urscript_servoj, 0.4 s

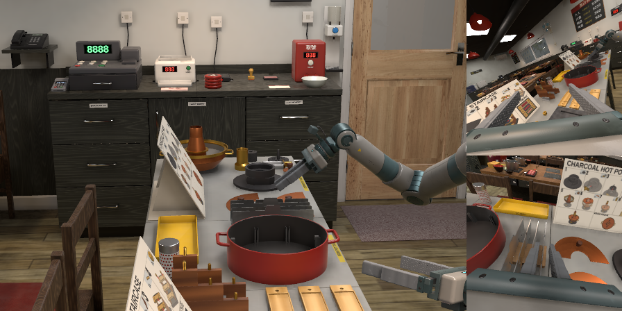R joints 30 48 -7 114 -128 77 11, 695 -390 132, 76 21 -62, 27 -96 0, 25. L joints -33 36 72 137 118 -60 134, 359 443 266, 84 -53 -7, -53 -81 -25, 128. Torso joints 579. Base. Camera 398 1655 829, 21 -94 -28, -98 -21 0
servoj([0.5221, 0.8317, -0.1300, 1.9922, -2.2360, 1.3421, 0.1846]) # right
rq_move(205) # right
servoj([-0.5835, 0.6362, 1.2651, 2.3908, 2.0595, -1.0460, 2.3408]) # left
rq_move(0) # left
set_torso([0.579])
set_base([0.000, 0.000, 0.0000])

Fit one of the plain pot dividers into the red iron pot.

servoj([0.4984, 0.7652, -0.1823, 1.8886, -2.3109, 1.2381, 0.1291]) # right
rq_move(225) # right
